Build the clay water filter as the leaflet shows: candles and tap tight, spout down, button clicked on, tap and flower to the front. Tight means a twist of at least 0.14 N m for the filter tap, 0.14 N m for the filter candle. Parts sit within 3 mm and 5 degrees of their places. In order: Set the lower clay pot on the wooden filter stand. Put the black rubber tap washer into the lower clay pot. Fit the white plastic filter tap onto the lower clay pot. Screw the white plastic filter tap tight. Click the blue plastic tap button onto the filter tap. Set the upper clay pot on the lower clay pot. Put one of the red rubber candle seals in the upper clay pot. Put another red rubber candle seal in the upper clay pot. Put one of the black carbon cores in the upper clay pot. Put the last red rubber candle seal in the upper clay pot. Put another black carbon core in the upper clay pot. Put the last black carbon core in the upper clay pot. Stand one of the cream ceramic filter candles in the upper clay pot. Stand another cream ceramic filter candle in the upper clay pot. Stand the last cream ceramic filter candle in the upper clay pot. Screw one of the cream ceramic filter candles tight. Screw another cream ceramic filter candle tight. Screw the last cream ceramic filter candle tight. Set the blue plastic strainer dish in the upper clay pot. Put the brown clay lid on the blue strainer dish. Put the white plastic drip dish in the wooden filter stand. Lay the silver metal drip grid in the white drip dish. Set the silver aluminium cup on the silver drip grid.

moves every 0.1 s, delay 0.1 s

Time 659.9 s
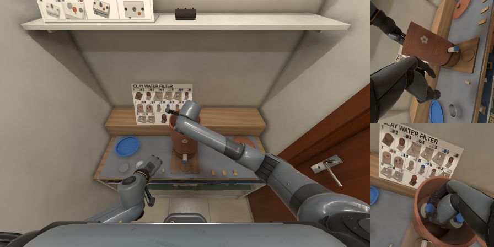C550 R491636359465593490520518596010t515526624i525560627m506544568r487540560e573605286 L461657308468588535443511419020t517479624i526428625m506456574r487460566e392598219 E500550

R501503496498517500500
R501503496498517500500i498478491m500500497r500501498
R500503496499517499500
R500503496499514499500
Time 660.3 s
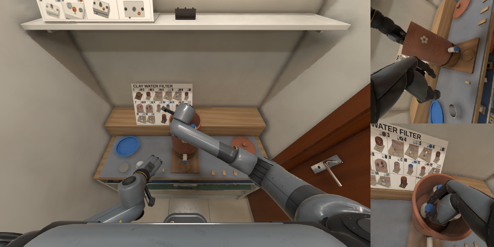C550 R491636359464593499544518588010t515526624i525560627m506544565r487541558e568607285 L461657308468588535443511419020t517479624i526428625m506456574r487460566e392598219 E500550

R500503497498510500500m500501498r500501499
R500503497498505500500
R500503497499502500500
hold
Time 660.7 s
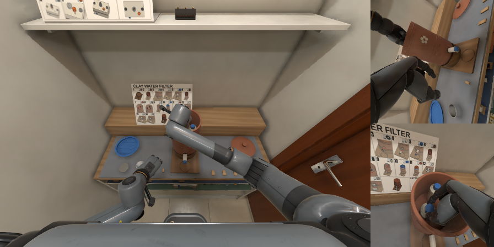C550 R491636359464593503553518583010t515525624i525560627m506545563r487542557e565608284 L461657308468588535443511419020t517479624i526428625m506456574r487460566e392598219 E500550

hold
Rt504513497i499484494
Rt501504499i499494498
Rt500499500i500501500
Ri500501500
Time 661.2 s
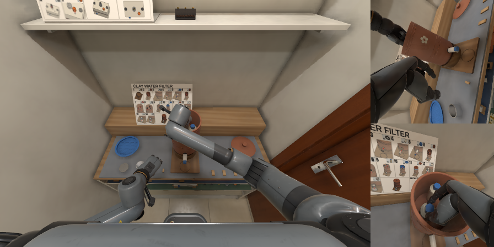C550 R491636359464593503553518583011t515525624i525561627m506545563r487542557e565608284 L461657308468588535443511419020t517479624i526428625m506456574r487460566e392598219 E500550

Rt500498500i500502500
Rt500497500i500502500
Rt500494500i500505499m500500502r500499502
Rt501494500i501511498m500500506r500499505
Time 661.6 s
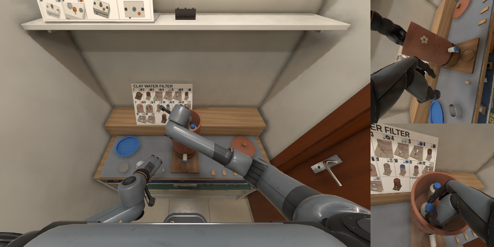C550 R491636358464593502553518583016t515522624i525564627m506545563r487542557e565608284 L461657308468588535443511419020t517479624i526428625m506456574r487460566e392598219 E500550

Rt501498500i501510497m500498507r500498506
Ri501506498m500499508r500499506
R499499500500499500500t501499500i500499500m500500506r500499505
R499499500500495500500i500497501
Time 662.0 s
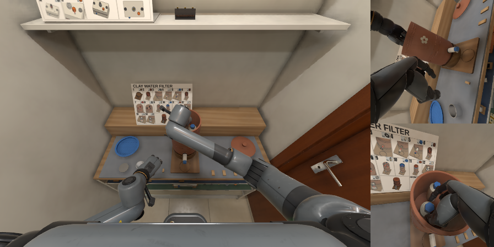C550 R491636358464593501552519583021t516521623i526573624m506543572r487540564e565608284 L461657308468588535443511419020t517479624i526428625m506456574r487460566e392598219 E500550

R499499501500491500500i500497501r500500502e509496504
R500500501500487500500t501498500i500498500m500500501
R500500501500483500500
R501500501500482500500i500499500m500500501
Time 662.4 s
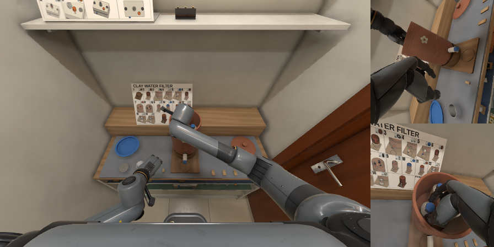C550 R491636358465593494535519592021t517519623i526570625m506544574r487540566e570606285 L461656308468588535443511419020t517479624i526428625m506456574r487460566e392598219 E500550

R500499502500483500500t500501500
R500499502500483500500t500503500
R500500501500482500500t499504500
R499500501500482501500
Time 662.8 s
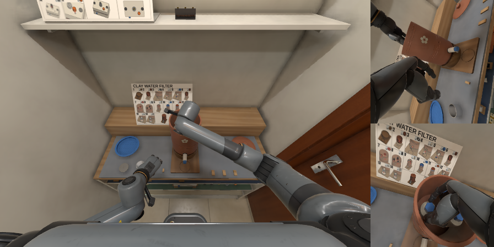C550 R491636359468593485509519598018t517521623i526569625m506544575r487540566e575604287 L461656308468588535443511419020t517479624i526428625m506456574r487460566e392598219 E500550

R499499502500483501500
R500499502500483500500t500501500
R500500501500483500500e509490507
R499500501500483501500
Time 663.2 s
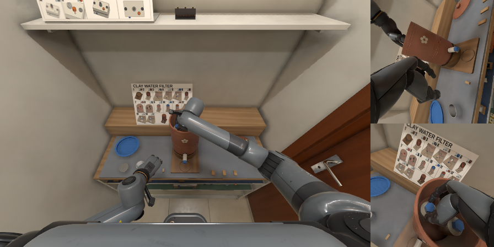C550 R491636359473593477483519597017t517523623i526569625m506544575r487540566e578600289 L461656308468588535443511419020t517479624i526428625m506456574r487460566e392598219 E500550

R499500502500482500500
R499499502500482500500
R499499501500483500500
R499500501500483500500
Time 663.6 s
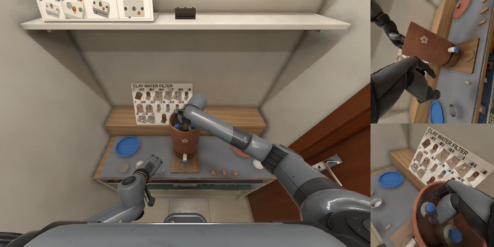C550 R491636359480593470458519589017t517523623i526569625m506544575r487540566e579596292 L461656308468588535443511419020t517479624i526428625m506456574r487460566e392598219 E500550

R499500501500483500500
R499499501500486501500
R499499500500491501500
R500500500500495500500
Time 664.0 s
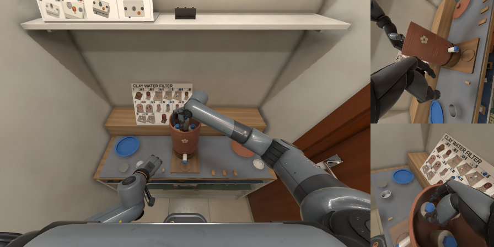C550 R491636360486593467440519578017t517523623i526569625m506544575r487540566e579593295 L461656308468588535443511419020t517479624i526428625m506456574r487460566e392598219 E500550

hold
hold
Rt500502500i500497500
Rt500504500i499495500
Rt500504500
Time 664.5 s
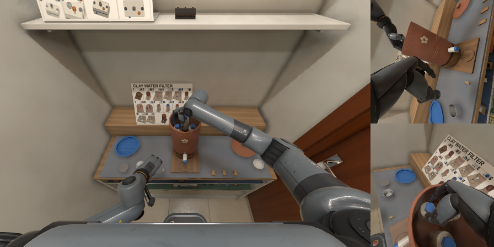C550 R491636360487593467439519577014t517525623i525567625m506544575r487540566e578593295 L461656308468588535443511419020t517479624i526428625m506456574r487460566e392598219 E500550

Rt500504500i499495500
Rt500499500i499494500
Ri499493500
R500501499500501500500i499491499
R501501499500505500500i499490499
R502501498499509500500i499489499
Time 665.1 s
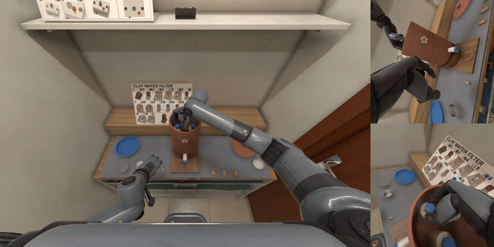C550 R491636360486593467440518578013t516523624i525563626m506544575r487540566e579594295 L461656308468588535443511419020t517479624i526428625m506456574r487460566e392598219 E500550

R503501498499513499500i499489498
R503502498500516499500t501505499i499490497
R503502497500518500500t502511498i499486495m500500498r500500499
R503502497499518500500t502516496i498481492m500500497r500500497
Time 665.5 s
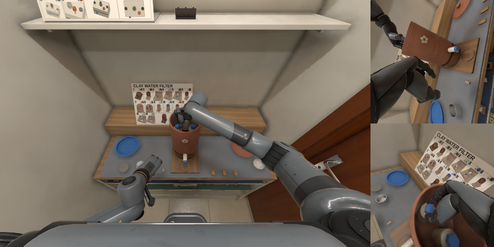C550 R491635360479593471457518589012t516524624i525560627m506544575r487540566e580597292 L461656308468588535443511419020t517479624i526428625m506456574r487460566e392598219 E500550

R503502497499518499500t502516496i498480491
R503502497499518499500t503517496i498479491m500500497r500500497
R503503497499518499500i498479492m500500497r500500497
R503503497499518499500m500500497e496506495
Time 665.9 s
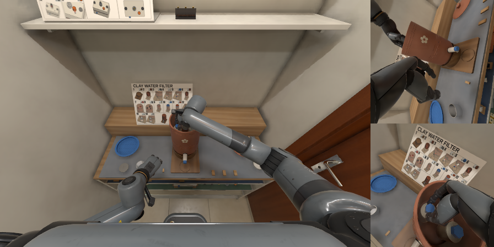C550 R491635359472593477483518597010t514525623i525560626m506544571r487540563e578601289 L461656308468588535443511419020t517479624i526428625m506456574r487460566e392598219 E500550

R503503496499518499500m500500497r500500497e495505496
R502503496499518499500
R502503496499518499500m500500497r500501497
R502503496499518500500
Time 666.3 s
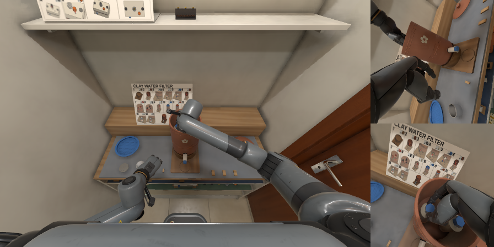C550 R491636359467593486510518598010t515526623i525560627m506544568r487540559e575604287 L461657308468588535443511419020t517479624i526428625m506456574r487460566e392598219 E500550

R502503496498518500500t504515497m500500497r500501498
R502503496498518499500
R501503496498518499500
R501503496499517499500t504516496m500501498r500501499
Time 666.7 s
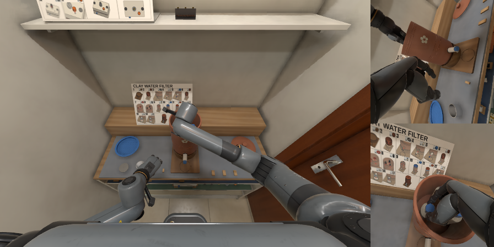C550 R491636359464593495535518592010t515526624i525560627m506544565r487541557e570606285 L461657308468588535443511419020t517479624i526428625m506456574r487460566e392598219 E500550

R501503496499514500500
R501503496499511500500
hold
hold
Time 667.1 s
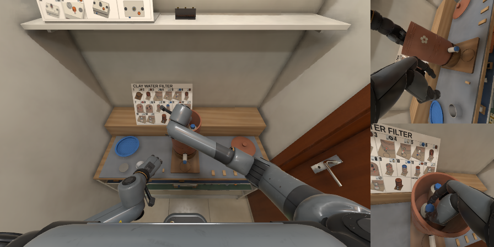C550 R491636358464593503552518583010t515526624i525560627m506545563r486542556e566608285 L461657308468588535443511419020t517479624i526428625m506456574r487460566e392598219 E500550

Rt503512497i498484494
Rt501504499i499495498
Rt500499500i500501500
Rt500499500i500501500
Rt500498500i500502500
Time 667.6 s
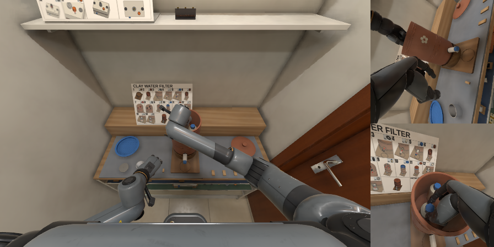C550 R491636358464593502552518583012t515525624i525562627m506545563r486542556e566607285 L461657308468588535443511419020t517479624i526428625m506456574r487460566e392598219 E500550

Rt500497500i500502500
Rt500494500i500505499m500499502r500499502
Rt501494500i501510498m500499506r500499505
Rt501498500i501510498m500500507r500498507
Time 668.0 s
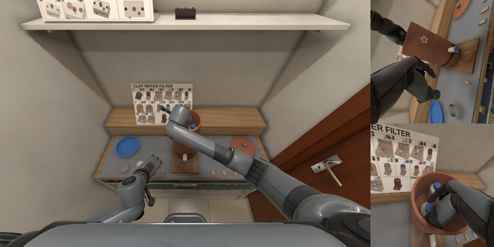C550 R491636358464593502552519583018t515521624i525567626m506544565r487541558e566608285 L461657308468588535443511419020t517479624i526428625m506456574r487460566e392598219 E500550

Rt501499500i500506498m500500506r500499506
Rt501499500i500499500m500500506r500499505
R499500500500496500500e505497503
R499500501500491500500t501499500i499497501m500500503r500500502
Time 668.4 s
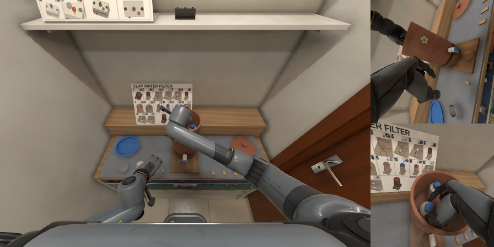C550 R491636358464593500550519584020t517521623i526571625m506544573r487540565e567607285 L461656308468588535443511419020t517479624i526428625m506456574r487460566e392598219 E500550

R500500501500487500500
R500499501500484500500m500500501
R500499501500483500500i500499500
R500499502500484500500t500502500
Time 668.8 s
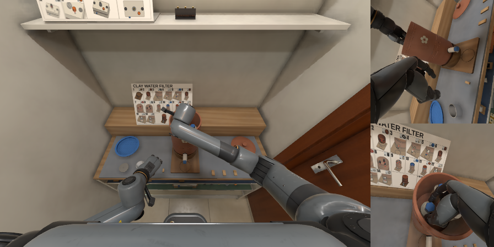C550 R491636358465593492530519594020t517520623i526570625m506544575r487540566e571605286 L461656308468588535443511419020t517479624i526428625m506456574r487460566e392598219 E500550

R500499502500484500500t500503500
R500500502500483500500
R499500502500483501500
R500499502500483501500
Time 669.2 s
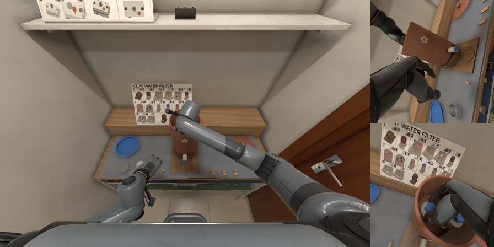C550 R491636359468593483505519598017t517523623i526569625m506544575r487540566e576603287 L461656308468588535443511419020t517479624i526428625m506456574r487460566e392598219 E500550

R500499501500483500500e509491506
R499500501500483500500e508490507
R499500501500483500500
R499500501500484500500
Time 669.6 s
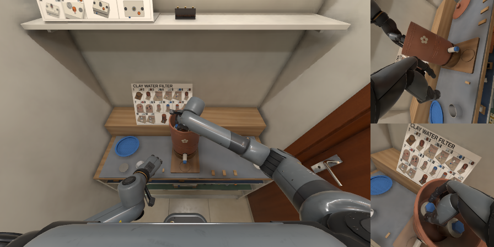C550 R491636359474593476479519596017t517523623i526569625m506544575r487540566e579599290 L461656308468588535443511419020t517479624i526428625m506456574r487460566e392598219 E500550

R499499502500484501500
R499500502500483501500
R499500501500483500500
R499500501500484500500
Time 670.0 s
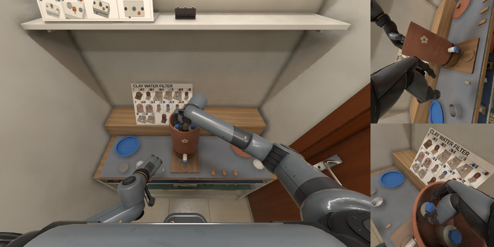C550 R491636359481593470455519587017t517523623i526569625m506544575r487540566e579595293 L461656308468588535443511419020t517479624i526428625m506456574r487460566e392598219 E500550

R499500500500487500500
R499500500500491500500
R500500500500495500500
hold
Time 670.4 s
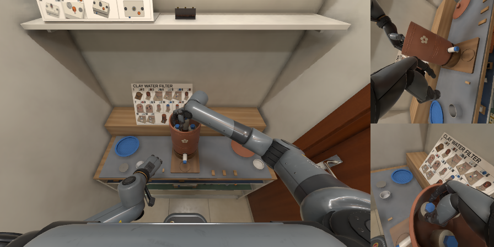C550 R491636359486593467442519580017t517523623i526569625m506544575r487540566e579593295 L461656308468588535443511419020t517479624i526428625m506456574r487460566e392598219 E500550

R500499500
Rt500502500i500497500
Rt500504500i500494500
hold
Rt500504500i500494500
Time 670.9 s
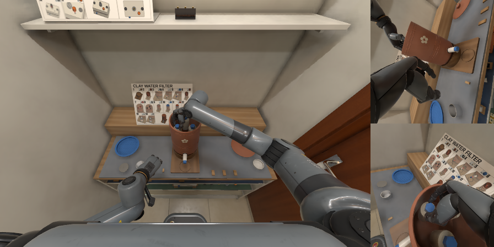C550 R491636360485593467442519580013t517525624i525565626m506544575r487540566e579593295 L461656308468588535443511419020t517479624i526428625m506456574r487460566e392598219 E500550

Rt500499500i500493499
Ri499492499
R501501499500501500500i499491499
R501501499499504500500
R502502499499509500500i499491499
R503502498500513500500i499489499
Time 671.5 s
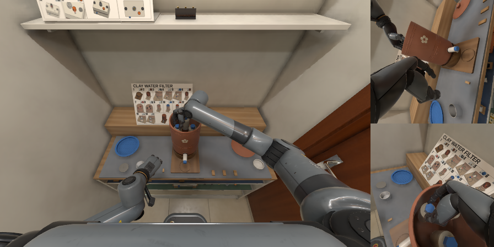C550 R490636360483593468446519582014t517523624i525562626m506544575r487540566e579594294 L461656308468588535443511419020t517479624i526428625m506456574r487460566e392598219 E500550

R503502497500516499500
R503502497499517499500t501507499i499490496
R503502497499517499500t501513498i499485494m500500497r500500498
R503502497500517499500t502517496i499481491r500500497
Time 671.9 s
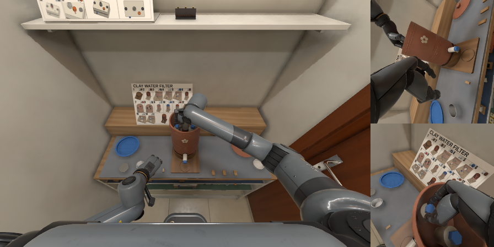C550 R491636359476593473467519592012t516523624i525560627m506544575r487540566e579598291 L461656308468588535443511419020t517479624i526428625m506456574r487460566e392598219 E500550

R503502497500517499500m500500497e498506494
R503503497499518500500t503517496i498479492m500500497r500500497e497506495
R503503497499518500500m500500497r500500497
R503503497499517499500m500500497
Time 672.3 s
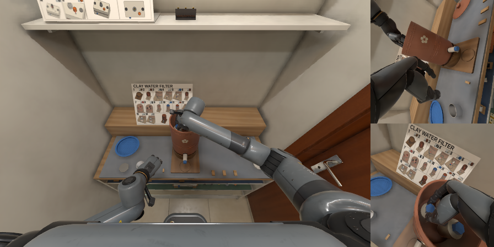C550 R491636359469593480492518598010t515525623i525560626m506544570r487540562e578601289 L461657308468588535443511419020t517479624i526428625m506456574r487460566e392598219 E500550

R503503497499517499500m500500497r500500497
R502503496498517499500
R502503496498517499500t504516497m500500497r500501497
R502503496499518499500
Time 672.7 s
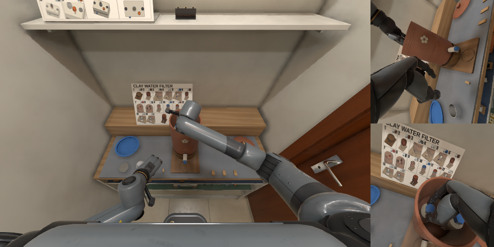C550 R491636359466593488517519597010t515525623i525559627m506544567r487540559e574604287 L461657308468588535443511419020t517479624i526428625m506456574r487460566e392598219 E500550

R502503496499518499500m500500497
R501503496499517500500t504516496m500501498r500501499
R501503496499516500500
R501503496498514499500e490502500
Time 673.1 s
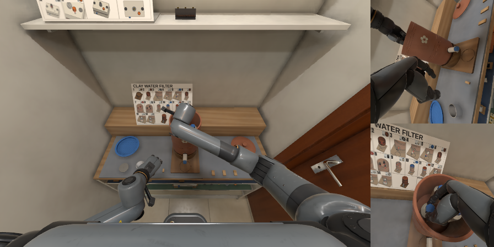C550 R491636359463593498542518589010t515525624i525559627m506545564r487542557e569606285 L461657308468588535443511419020t517479624i526428625m506456574r487460566e392598219 E500550

R501503496498510499500
R501503496499505500500
hold
hold
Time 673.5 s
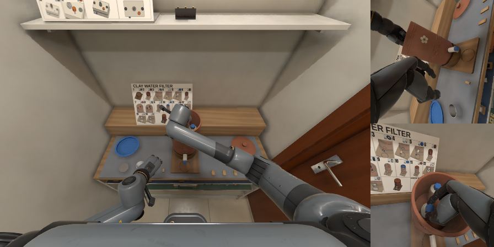C550 R491636358464593502552518583010t515525624i525560627m506545564r487542557e567607285 L461657308468588535443511419020t517479624i526428625m506456574r487460566e392598219 E500550

Rt504512497i499484494r500501500
R500503497t501504499i499494498
Rt500499500i500501500r500499500
Ri500501500r500499500
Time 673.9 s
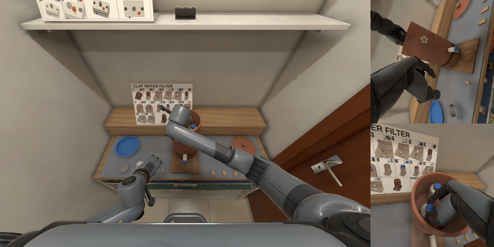C550 R490636359464593502552518583012t515524624i525561627m506545564r486542557e567607286 L461657308468588535443511419020t517479624i526428625m506456574r487460566e392598219 E500550

Rt500498500i500502500
Rt500497500i500502500
Rt500495500i500505499m500500502r500500501
Rt501494500i501511498m500499505r500499505
Rt501497500i501510497m500498507r500498506
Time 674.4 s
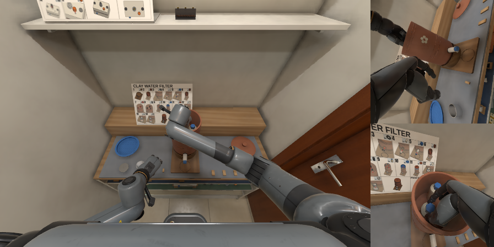C550 R491636358464593502552519583017t516521624i525565626m506545565r487542557e567607286 L461656308468588535443511419020t517479624i526428625m506456574r487460566e392598219 E500550

Ri501506498m500499507r500499506
Rt501498500i500499500m500500506r500500505
R499500499500496499500
R500500500500491499500i500497501r500500502
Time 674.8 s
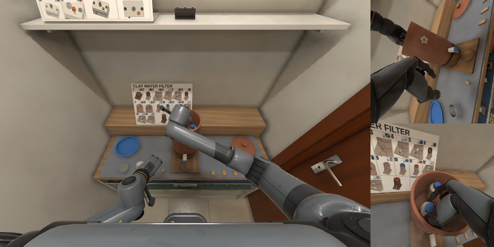C550 R491636358464593501552519583020t517521623i526572624m506544573r487540565e567607286 L461656308468588535443511419020t517479624i526428625m506456574r487460566e392598219 E500550

R500500501500486500500t500497500m500500501r500500501
R501500501500484500500
R501500501500483500500
R501499502501483501500
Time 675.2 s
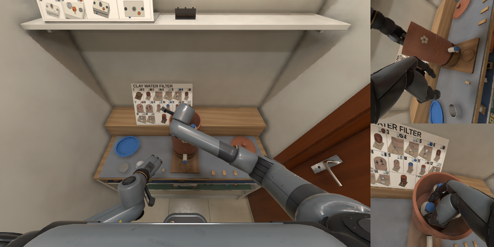C550 R491637358465593493533519592021t517518623i526570625m506544575r487540566e572605286 L461656308468588535443511419020t517479624i526428625m506456574r487460566e392598219 E500550

R500499502501483501500t500502500
R500500502500483500500t500504500e512492505
R500500502500483500500t500505500e511490506
R499500501500483500500
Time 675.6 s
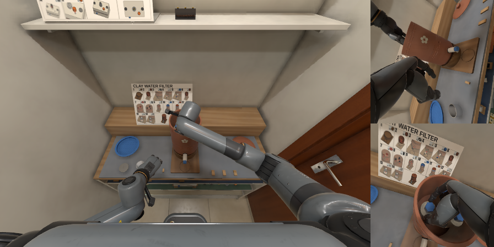C550 R491636359468593484508519598019t517520624i526570625m506544575r487540566e577602288 L461656308468588535443511419020t517479624i526428625m506456574r487460566e392598219 E500550

R499500501500483500500
R499499502500483500500
R500499501500483500500
R499500501500483501500
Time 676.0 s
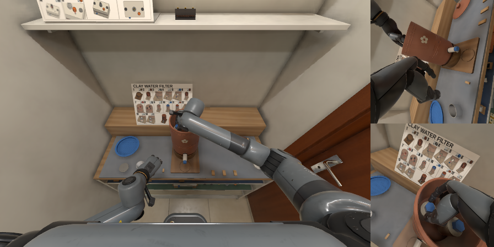C550 R491637359474594476481519596017t517523623i526570625m506544575r487540566e579599290 L461657308468588535443511419020t517479624i526428625m506456574r487460566e392598219 E500550

R499500502500483501500
R500500501500483500500
R499499501500483500500
R499500501500484500500
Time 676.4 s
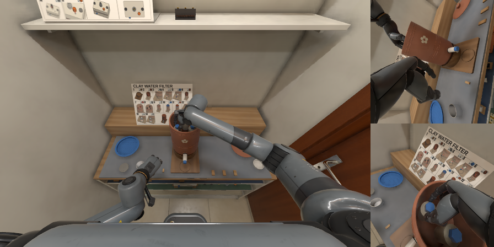C550 R491637359480593470457519588017t517523623i526570625m506544575r487540566e580595293 L461657308468588535443511419020t517479624i526428625m506456574r487460566e392598219 E500550

R499500501500487500500
R499499500500490500500
hold
R500500500
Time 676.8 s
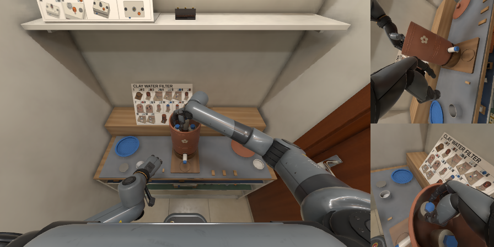C550 R491637359486593467441519579017t517523623i526570625m506544575r487540566e579593295 L461657308468588535443511419020t517479624i526428625m506456574r487460566e392598219 E500550

hold
hold
R500499501
Rt500502500i500497500
R500499501t499504500i499494500
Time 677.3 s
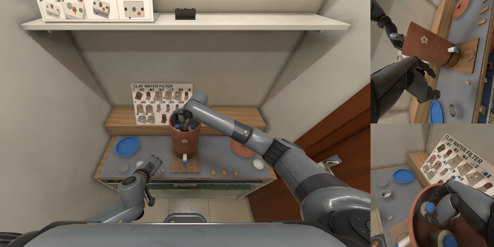C550 R491637360486593467441519579017t517523623i526570625m506544575r487540566e579593295 L461657308468588535443511419020t517479624i526428625m506456574r487460566e392598219 E500550

hold
Rt500499500i500494500
Rt500499500i499493500
Ri499493499
R501501500i499491499
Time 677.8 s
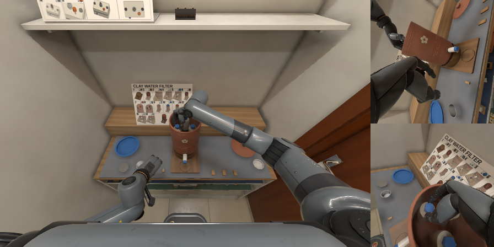C550 R491636360486593467441519579014t517523624i525564626m506544575r487540566e579593295 L461657308468588535443511419020t517479624i526428625m506456574r487460566e392598219 E500550

R502501499499504500500i499490499
R502501498499509500500
R503501498500513500500i499489498
R503502498500516499500t501508499i499489496
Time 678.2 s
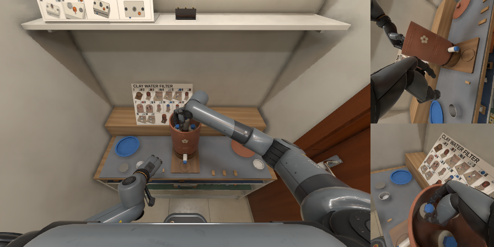C550 R491636360482593469449519584013t516523624i525560627m506544575r487540566e580594294 L461657308468588535443511419020t517479624i526428625m506456574r487460566e392598219 E500550

R503502498499517499500t502514497i499484494m500500497r500500497
R503502497499518500500t502519495i498480491
R502502497500518500500m500500497r500500497
R502502497499517499500t503518495i498478491m500500497r500500497e498506496
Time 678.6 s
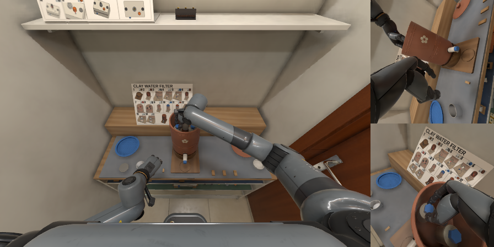C550 R491636360475593474472518594010t515525623i525559626m506544572r487540564e580598290 L461657308468588535443511419020t517479624i526428625m506456574r487460566e392598219 E500550

R502502497499517499500m500500497r500500497e497505497
R502502497499518499500t505517496m500500497r500500497
R502502497499518500500
R502502497499518500500m500500497r500501497
